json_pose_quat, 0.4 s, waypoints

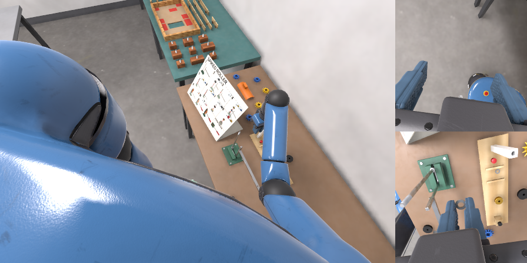R 549 -15 1030, 0 -1 -100, 76 -64 0, 14. L 182 518 1055, 40 15 -91, 34 -94 0, 94. Base. Camera 85 33 1747, 39 23 -89, 51 -86 0
{"right": {"position": [0.549, -0.015, 1.030], "rotation": [0.003, 0.907, 0.422, -0.001], "gripper": 0.014}, "left": {"position": [0.182, 0.518, 1.055], "rotation": [0.038, -0.961, -0.171, -0.212], "gripper": 0.094}, "base": [0.000, 0.000, 0.000]}

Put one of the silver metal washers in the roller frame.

{"right": {"position": [0.547, 0.004, 1.047], "rotation": [0.001, 0.907, 0.422, -0.001], "gripper": 0.010}, "left": {"position": [0.182, 0.517, 1.055]}}
